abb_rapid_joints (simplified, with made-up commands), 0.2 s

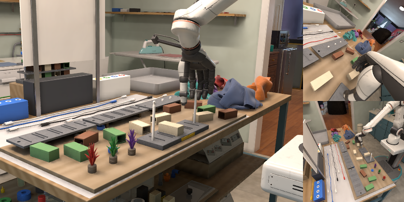R joints -4 9 117 -63 68 90, 560 -92 964, 1 1 -100, 20 -98 0, 90, tips 22 11 177, 30 122 178, 6 122 178, -18 123 173, -39 126 155. Torso joints 499. Base. Camera -74 975 1233, 59 -78 -23, -79 -61 3
MoveAbsJ [-4.1,9.0,116.6,-63.0,67.5,89.8], v10, fine, tool0;
g_MoveTo 89.8;
Set_thumb [21.5,11.1,176.7];
Set_index [29.9,122.3,178.2];
Set_middle [5.5,122.1,178.3];
Set_ring [-17.6,122.9,172.7];
Set_little [-39.3,125.5,155.3];
Set_torso [498.7];
Set_base [0.0,0.0,0.0];

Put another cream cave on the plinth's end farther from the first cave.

MoveAbsJ [-2.3,12.3,114.1,-63.6,72.1,94.0], v150, fine, tool0;
g_MoveTo 90.2;
Set_thumb [21.5,11.2,176.8];
Set_index [29.9,122.9,178.2];
Set_middle [5.5,122.3,178.4];
Set_ring [-17.6,123.1,172.7];
Set_base [-0.1,0.0,0.0];
